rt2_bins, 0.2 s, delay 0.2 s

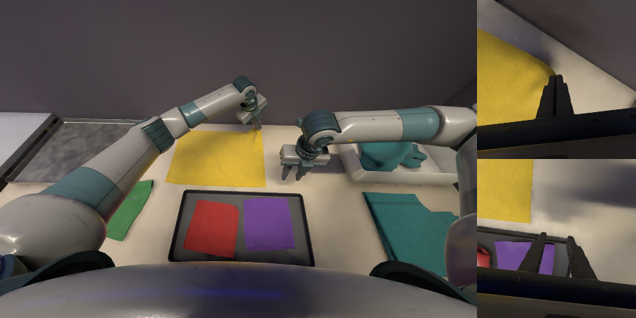R 433 -181 111, 5 0 -100, -1 -100 0, 40. L 726 -77 65, 23 -29 -93, 56 -74 37, 2. Base. Camera 128 1 660, 56 2 -83, 3 -100 0

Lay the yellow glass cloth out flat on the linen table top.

0 128 128 128 128 128 128 175 131 124 118 125 126 128 247 128 128 128
